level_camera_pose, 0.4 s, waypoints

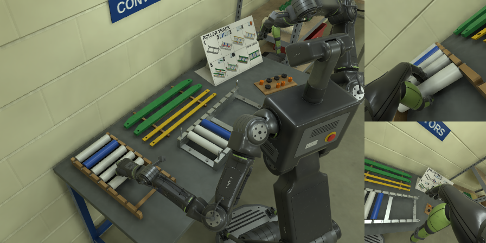R 333 634 1075, 0 100 0, -43 0 90, 96, tips 15 -12 123, 21 106 124, 4 106 125, -13 107 122, -28 104 102. L -242 1124 833, -28 93 23, 72 36 -59, 32, tips 15 -23 124, 24 -69 126, 6 -70 125, -9 -40 59, -21 -39 54. Base. Camera 1156, 0 70 72, 100 0 0
R583658519500600500457500590096t500500500i500500500m500500500r500500500l500500500 L439781458472593523572536441032t500500500i500500500m500500500r500500500l500500500 B500500500

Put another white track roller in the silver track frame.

L440765458472593523572536441017t501480495i499510498m500508498r500499497l500499498
